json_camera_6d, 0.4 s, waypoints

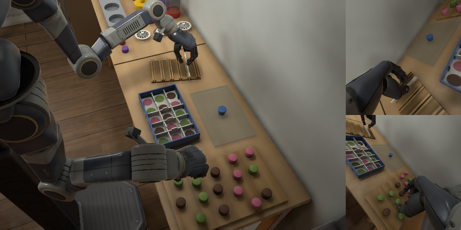R 33 152 753, 0 61 79, 77 -50 39, 18, tips 15 24 124, 15 70 125, 6 43 74, -10 40 66, -21 39 60. L 48 -217 1139, 1 62 79, -99 -10 9, 14, tips 15 -33 124, 24 -61 126, 7 -61 125, -10 -41 66, -21 -39 59. Base. Camera 852, 0 -61 -79
{"right": {"position": [0.033, 0.152, 0.753], "rotation": [-0.637, -0.610, 0.471, 0.771, -0.503, 0.390], "gripper": 0.018, "thumb": [0.015, 0.024, 0.124], "index": [0.015, 0.070, 0.125], "middle": [0.006, 0.043, 0.074], "ring": [-0.010, 0.040, 0.066], "little": [-0.021, 0.039, 0.060]}, "left": {"position": [0.048, -0.217, 1.139], "rotation": [-0.134, 0.782, -0.609, -0.991, -0.097, 0.093], "gripper": 0.014, "thumb": [0.015, -0.033, 0.124], "index": [0.024, -0.061, 0.126], "middle": [0.007, -0.061, 0.125], "ring": [-0.010, -0.041, 0.066], "little": [-0.021, -0.039, 0.059]}, "base": [0.000, 0.000, 0.000]}

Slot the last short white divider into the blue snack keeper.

{"right": {"position": [0.033, 0.152, 0.754], "rotation": [-0.630, -0.614, 0.475, 0.777, -0.498, 0.386], "gripper": 0.017, "thumb": [0.015, 0.024, 0.125], "index": [0.016, 0.070, 0.125], "middle": [0.006, 0.043, 0.073], "ring": [-0.010, 0.040, 0.065], "little": [-0.021, 0.039, 0.060]}, "left": {"position": [0.062, -0.234, 1.183], "rotation": [0.109, 0.785, -0.609, -0.994, 0.087, -0.066], "gripper": 0.014, "thumb": [0.015, -0.032, 0.124], "index": [0.024, -0.061, 0.126], "middle": [0.007, -0.061, 0.125], "ring": [-0.010, -0.041, 0.066], "little": [-0.021, -0.039, 0.059]}, "base": [0.000, 0.000, 0.000]}
